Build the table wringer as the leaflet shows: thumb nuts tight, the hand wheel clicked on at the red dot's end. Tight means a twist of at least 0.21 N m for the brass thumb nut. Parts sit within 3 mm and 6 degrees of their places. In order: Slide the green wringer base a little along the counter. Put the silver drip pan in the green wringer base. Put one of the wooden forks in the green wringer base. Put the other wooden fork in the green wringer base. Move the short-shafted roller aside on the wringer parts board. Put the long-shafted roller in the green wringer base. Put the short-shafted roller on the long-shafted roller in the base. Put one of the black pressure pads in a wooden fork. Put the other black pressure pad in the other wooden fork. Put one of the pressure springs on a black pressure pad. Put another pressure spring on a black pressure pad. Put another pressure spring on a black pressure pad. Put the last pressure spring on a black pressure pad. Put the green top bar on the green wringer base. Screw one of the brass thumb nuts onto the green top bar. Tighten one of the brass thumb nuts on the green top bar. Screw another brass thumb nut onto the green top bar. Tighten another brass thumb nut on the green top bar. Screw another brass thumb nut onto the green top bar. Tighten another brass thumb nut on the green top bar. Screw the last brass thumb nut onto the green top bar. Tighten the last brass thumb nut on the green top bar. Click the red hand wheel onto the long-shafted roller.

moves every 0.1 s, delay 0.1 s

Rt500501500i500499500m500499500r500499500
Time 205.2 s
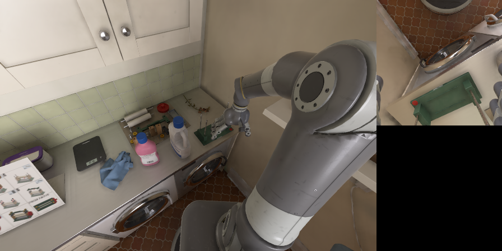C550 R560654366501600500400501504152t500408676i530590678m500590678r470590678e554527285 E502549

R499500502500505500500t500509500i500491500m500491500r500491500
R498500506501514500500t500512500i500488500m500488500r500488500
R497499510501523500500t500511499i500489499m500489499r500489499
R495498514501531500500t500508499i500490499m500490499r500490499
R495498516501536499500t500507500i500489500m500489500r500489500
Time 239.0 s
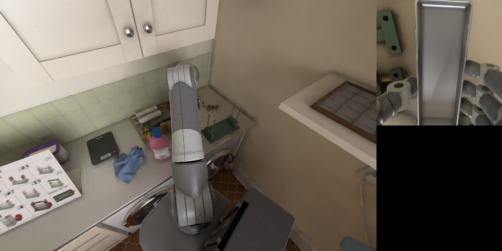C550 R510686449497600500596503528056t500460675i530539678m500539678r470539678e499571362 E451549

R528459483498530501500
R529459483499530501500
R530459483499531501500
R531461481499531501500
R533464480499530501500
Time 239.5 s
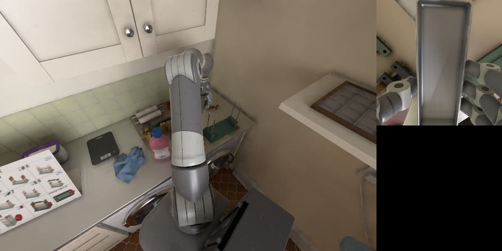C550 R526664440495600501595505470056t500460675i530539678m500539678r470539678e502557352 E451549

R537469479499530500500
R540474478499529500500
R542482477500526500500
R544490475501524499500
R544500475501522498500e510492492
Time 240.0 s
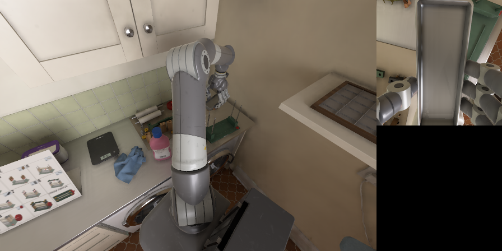C550 R549652428496600504566506425056t500460675i530539678m500539678r470539678e506549344 E451549

R539511477500519498500e511497497
R526523485500512499500e507504504
R510534494
R501538499500501499500
R499539499
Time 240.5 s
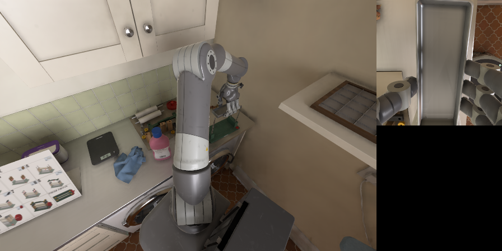C550 R561666421498600505550505414056t500460675i530539678m500539678r470539678e509551347 E451549

R500538499
R500538500
R499538500
R499537500
R500530500
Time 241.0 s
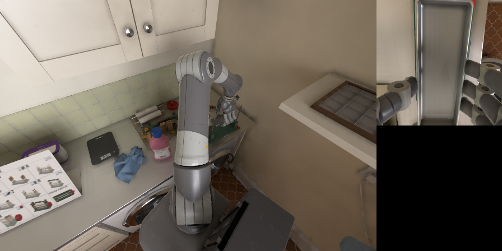C550 R561687421498600505551505414056t500460675i530539678m500539678r470539678e511560355 E451549

R499522500
R499511500
hold
R500499499
hold
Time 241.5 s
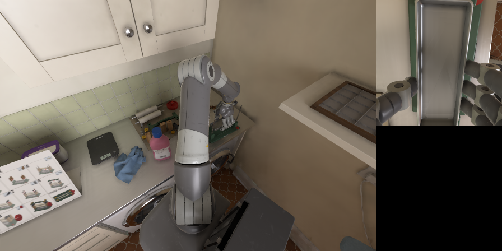C550 R561694421498600505551505414056t500460675i530539678m500539678r470539678e511563357 E451549

R500500500
R500502500498500497500
R500503500497500494500
R499503501499500493500
R500503500501500495500
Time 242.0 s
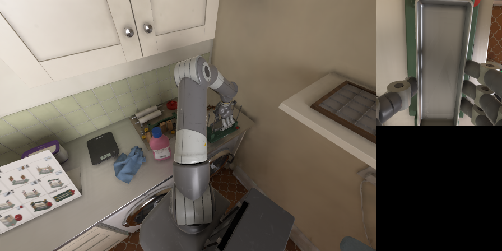C550 R561695421505600503551500414056t500460675i530539678m500539678r470539678e507565358 E451549

R500503498502500497500
R497502498501500499500
R496501499499500501500
R498502499
R500503499499500502500
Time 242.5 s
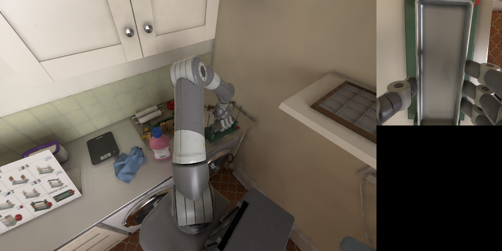C550 R560697421507600503551499414056t500460675i530539678m500539678r470539678e506565359 E451549

R500504500498500504500
R501505501498500503500
R502508501499500502500
R502511500499500502500
R501514500
